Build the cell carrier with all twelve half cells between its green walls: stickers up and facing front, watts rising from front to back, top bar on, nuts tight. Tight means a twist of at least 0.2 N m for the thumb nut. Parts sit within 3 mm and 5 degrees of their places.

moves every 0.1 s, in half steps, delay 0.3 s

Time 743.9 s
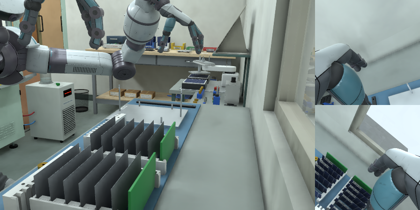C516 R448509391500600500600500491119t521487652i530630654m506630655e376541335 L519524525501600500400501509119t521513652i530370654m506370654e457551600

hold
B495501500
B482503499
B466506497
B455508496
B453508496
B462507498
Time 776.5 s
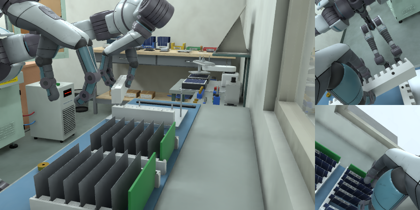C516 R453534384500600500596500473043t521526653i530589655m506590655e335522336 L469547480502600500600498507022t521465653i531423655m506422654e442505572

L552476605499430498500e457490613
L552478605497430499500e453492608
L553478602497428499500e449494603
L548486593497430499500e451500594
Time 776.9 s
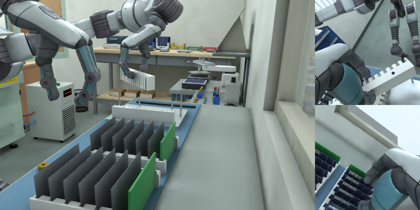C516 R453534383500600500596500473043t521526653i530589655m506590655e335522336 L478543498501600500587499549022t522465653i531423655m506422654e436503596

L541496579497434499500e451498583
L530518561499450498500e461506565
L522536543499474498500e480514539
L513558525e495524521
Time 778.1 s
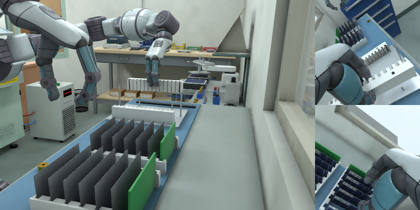C516 R453534384500600500596500473043t521526653i530589655m506590655e335522336 L495557531502600500527499596022t522465653i531423655m506422654e422509627

L500510500
L502526499
L506542498499498503500
L508546499e508520497
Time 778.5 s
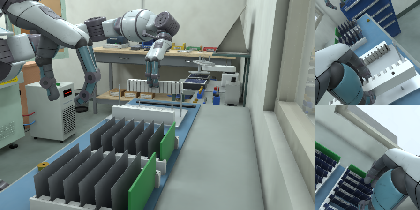C516 R453534384500600500596500473043t521526653i530589655m506590655e335522336 L495558531502600500527499596022t522465653i531423655m506422654e422510627

L504540501e504510499
L500528500500500500500
L497516499
L500514500
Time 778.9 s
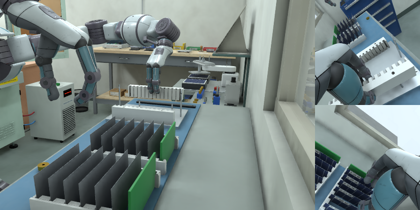C516 R453534384500600500596500473043t521526653i530589655m506590655e335522336 L496565531501600500526500596022t522465653i531423655m506422654e423514627

L500518500
L500524500
L500522500
L500514500
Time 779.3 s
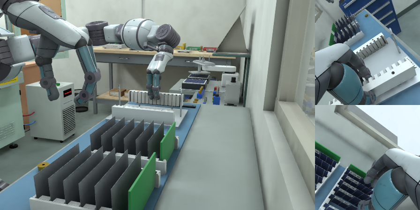C516 R453534384500600500596500473043t521526653i530589655m506590655e335522336 L496570531501600500526500596022t522465653i531423655m506422654e423515627

L500506500
hold
hold
hold
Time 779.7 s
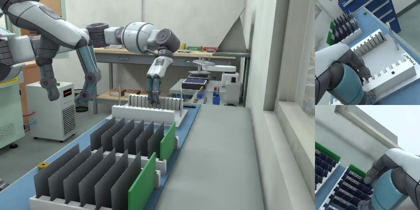C516 R453534384500600500596500473043t521526653i530589655m506590655e335522336 L496574531500600500526500596022t522465653i531423655m506422654e423517628

L500502500t502486497i499509497m500504499
Lt499500500i500501500m500501500
Lt500501500i500499500m500499500
hold
Lt500500499i500499500m500499500
Lt500501500i500499500m500499500
Lt500504500i500495500m500494500
Lt500508500i500489499m500491500
Lm500492500
Lt500502500i499495500
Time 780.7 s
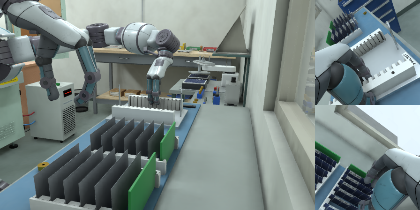C516 R453534384500600500596500473043t521526653i530589655m506590655e335522336 L496575531501600500526500596027t522468653i531420655m506420655e423518628

hold
hold
hold
hold
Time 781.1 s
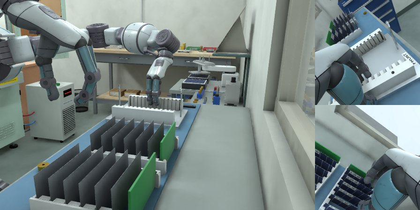C516 R453534384500600500596500473043t521526653i530589655m506590655e335522336 L496575531501600500526500596043t521475653i531410654m506411655e423518628

R513506508t500504500i500497500m500496500 L500482500t500499500i500501500m500501500
R530514519t500507500i500493500m500492499 L501462504e496480499
R554528534501500497500t500510500i500491500m500490499 L504446518500492500500e488472508
R571536545501500496500t500510500i500490500m500489500 L508446535501482502500e475472524
R583542555t500509500i500495500m500496500 L511446555501460502500e455474548
R589544560499500496500t500502500i500495500m500496500 L513446572500438500500e440470564
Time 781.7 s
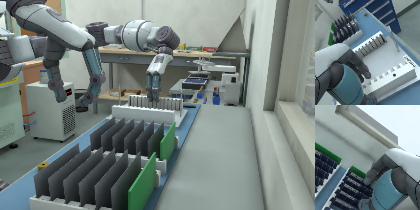C516 R456536386500600500596500473033t521531653i530584655m506584654e337522336 L496570531501600500526500597041t522473653i530411655m506411655e423516628

R592546561498502494500t500502500m500497500 L514442586500426500500e421468577
R591546559m500499500 L513440595499424498500
R591546559500500494500t501509498i500494498m500497499 L514440599499424498500e425494569
R590548557500500494500t500501500i500499500m500499500 L516442598500424500500e437516561
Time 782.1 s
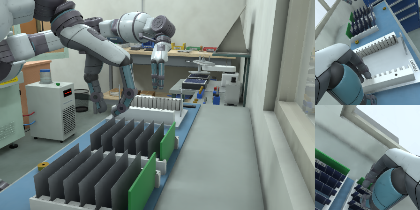C516 R474544396502600500596498473016t521540653i530576655m506576654e352519340 L499560543500600500495500600041t522473653i530411655m506411655e415510636

R588546556500500494500t500502500i500498500m500499500 L518442600500422500500e443528554
R579542550500500494500t500506498i500495499m500498499 L518442600502422499500e451520543
R555538536t500498500i500501500m500501500 L515442596502426499500e461516533
R531530521t500497501m500501501 L514444586502432499500e472512523
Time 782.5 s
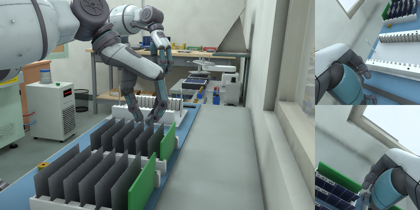C516 R491553408505600499596495472009t522544652i530573654m506574654e369518347 L502547562499600500445500584041t522473653i530411655m506412655e401509649

R513520506 L510456569502446499500e480510516
L508470546504462499500
L505486526504480499500
hold
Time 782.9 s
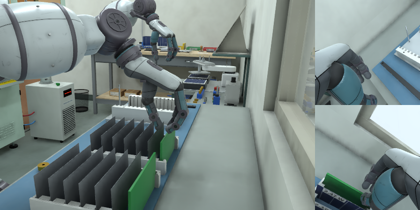C516 R502561414506600499596494472011t522543653i530573654m506574654e380519353 L505536581499600499412500547041t522473653i530411655m506412655e392512656

hold
hold
hold
hold
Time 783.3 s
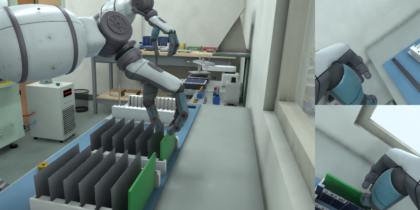C516 R502561414507600499596493472012t522542653i530574654m506575655e380520353 L505534586500600499406500535041t522473653i530411655m506412655e391512657

R501510497498502501500
R503520497
R503524497498500501500
R503522497
R502520499
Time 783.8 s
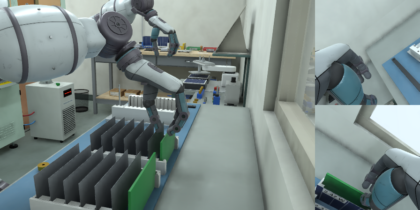C516 R502562414507600499596493472012t522542653i530574654m506575655e380520353 L505534586500600500407500536041t522473653i530411655m506412655e391512657

R500518500
hold
hold
hold
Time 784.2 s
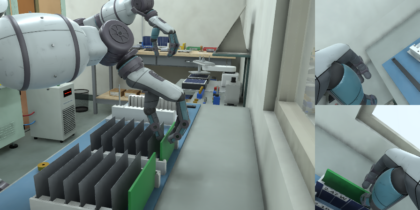C516 R503566414507600498596493472012t522542653i530574654m506575655e381522353 L505534586500600500407500536041t522473653i530411655m506412655e391512657

R499500498t500501500i500499500m500498500
R501502497498500501500t500505500i500496500m500494500
hold
Rt500504500i500496500m500494499
Ri500496500m500497499
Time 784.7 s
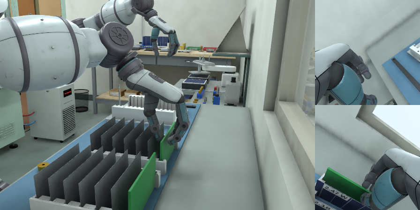C516 R503567413507600498596493472010t522543653i530573654m506573655e380522353 L505534586500600500407500536041t522473653i530411655m506412655e391512657

R500498500t500499500i500495500m500500499
R500484500t500501500i500499500m500499500
R500464500t501511497i500495498m500496499
R500434500t502521492i499490495m500493497
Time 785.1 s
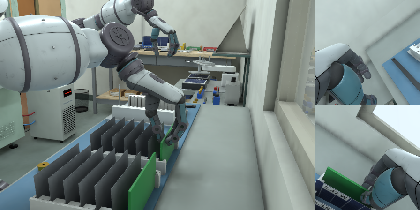C516 R503567413506600497596493472003t522546653i530569655m506569655e381522353 L505534586500600500407500536041t522473653i530411655m506412655e391512657

R501410502t503527489i499485493m500491495e503460509
R500394506
R502390518i500484493m501492496
R506406547 L500500500
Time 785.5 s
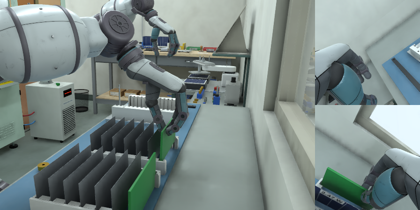C516 R503559413507600497596493472000t522548653i530568654m506567654e381520354 L506534586500600500407500536041t522473653i530411655m506412655e391512657

R512426574
R516456598
R517476608e556466557
R517492615
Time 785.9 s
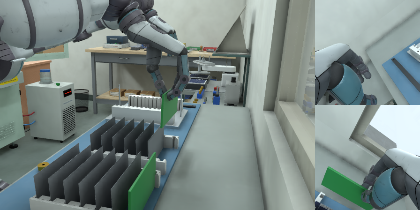C516 R503540417507600498596493472000t522548653i531567654m506567654e384512358 L505534586500600500407500536041t522473653i530411655m506412655e391512657

R517496613
R517500613
R517500613
R515500615
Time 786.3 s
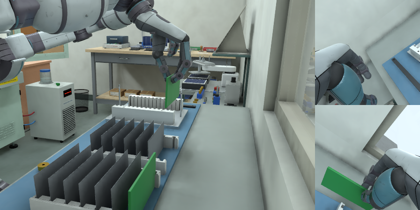C516 R507534441506600497596493472000t522548653i531567654m506567654e395505369 L506534586500600500407500536041t522473653i530411655m506412655e391512657

R515500615e550480576
R515500615
R517500615
R517502613
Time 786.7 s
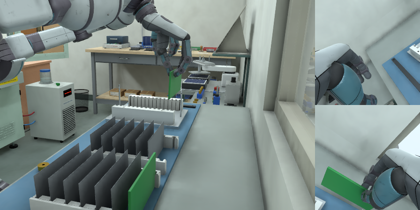C516 R510534463506600497596493472000t522548653i531567654m506567654e407502383 L506534586500600500407500536041t522473653i530411655m506412655e391512657

R515510609
R512538587494500500500
R509564561488498502500
R507566531488500502500
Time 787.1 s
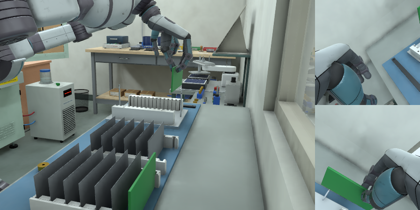C516 R514534486506600497596493472000t522548653i531567654m506567654e417499400 L506534586500600500407500536041t522473653i530411655m506412655e391512657

R505550513492500501500
R501526502
hold
hold
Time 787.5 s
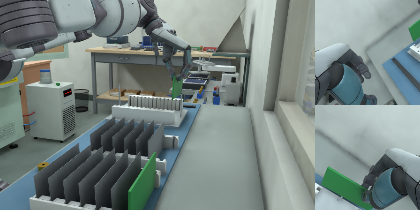C516 R516545497504599490596493472000t522548653i531567654m506567654e423501413 L506534586500600500407500536041t522473653i530411655m506412655e391512657

hold
hold
R497510499502498499500
R495518498504496499500
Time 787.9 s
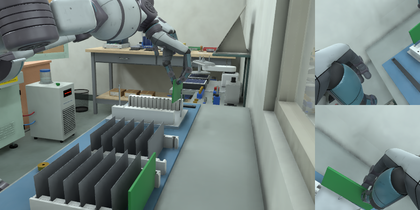C516 R515547497505599489596493473000t522548653i531567654m506567654e424502413 L505534586500600500407500536041t522473653i530411655m506412655e391512657

R495522498504496499500
R498516501
R499514504
R500514506t502524490
R501516504502500499500
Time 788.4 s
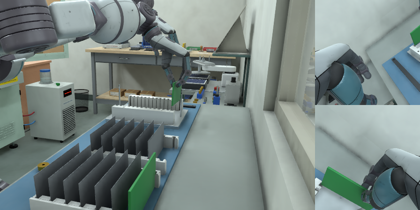C516 R515550497506599491596492474000t522548653i531567654m506567654e424504411 L506534586500600500407500536041t522473653i530411655m506412655e391512657

R500518500504500499500
R497526492508500497500
R496532489511500496500
R497524491
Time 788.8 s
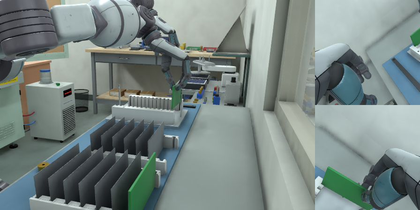C516 R515553498506599491596492475000t522548653i531567654m506567654e424506411 L506534586500600500407500536041t522473653i530411655m506412655e391512657

hold
hold
hold
hold
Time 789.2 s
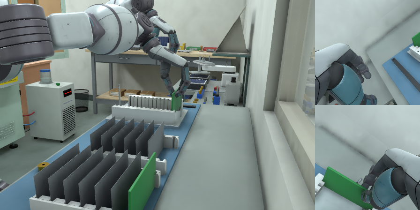C516 R515558496508600496596492474000t522548653i531567654m506567654e423510406 L505534586500600500407500536041t522473653i530411655m506412655e391512657

R499516496504500499500t501512496i499492497m500496498e497502492
R498532494506500498500t499500500i500499500m500499500
R498532494t500499500i500501500m500501500
R499518498
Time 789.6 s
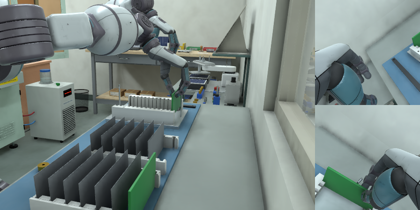C516 R515559496508600497596492474000t522548653i531567654m506567654e423510406 L505534586500600500407500536041t522473653i530411655m506412655e391512657

Rt500500499i500501500m500501500
Ri500501500m500501500
Rt500497500i500504500m500505500
Rt500496500m500504500
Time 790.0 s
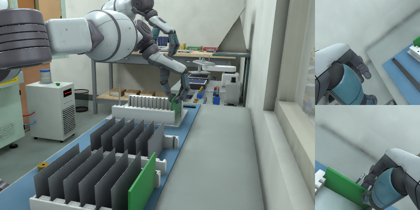C516 R514564496509600499596491474003t522545653i531569654m506569654e423512404 L506534586500600500407500536041t522473653i530411655m506412655e391512657

Rt500497500m500503500
Rt500499500i499502500m500502500
hold
R499490498
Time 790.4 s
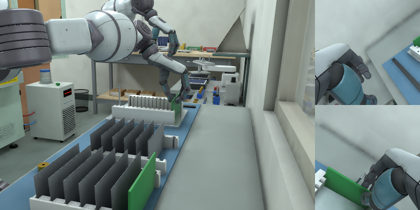C516 R514564496509600499596491474009t522543653i531572654m506573654e423512404 L505534586500600500407500536041t522473653i530411655m506412655e391512657

R500474494
R495464474
R489468445
R484478414
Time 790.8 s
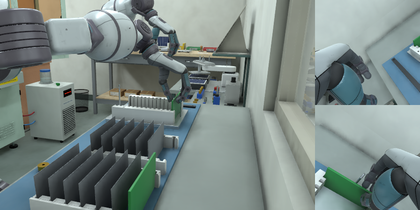C516 R514563496509600499596491474012t522542653i530574654m506575654e423512404 L506534586500600500407500536041t522473653i530411655m506412655e391512657

R481490392501500502500
R479498382
R476502379
R477502381
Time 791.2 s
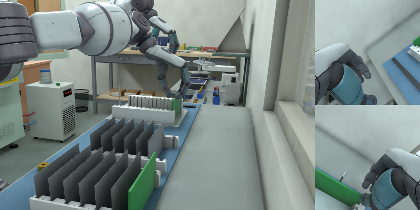C516 R512557486509600499596491474012t522542653i530574654m506575654e418510396 L505534586500600500407500536041t522473653i530411655m506412655e391512657

R477500381499502503500e433506420
R477500381e431504425
R477500381e430508429
R477502381e429516432
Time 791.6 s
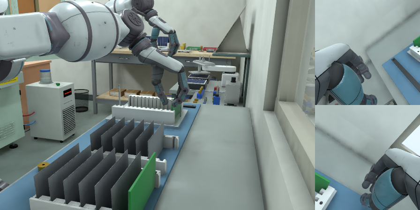C516 R507557459508600499596492474012t522542653i530574654m506575654e407512378 L506534586500600500407500536041t522473653i530411655m506412655e391512657

R477500381e426516435
R477502381e425518439
R479502380498502501500e425516444
R479500380e427518450
